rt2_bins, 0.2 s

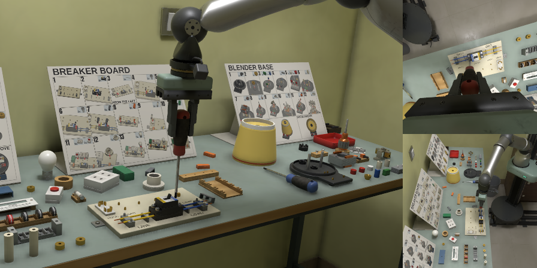R 699 45 203, 1 0 -100, 87 50 0, 31. Camera 601 1122 500, 5 -96 -27, -99 -7 9

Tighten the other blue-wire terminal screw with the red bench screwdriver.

0 128 128 126 128 128 128 254
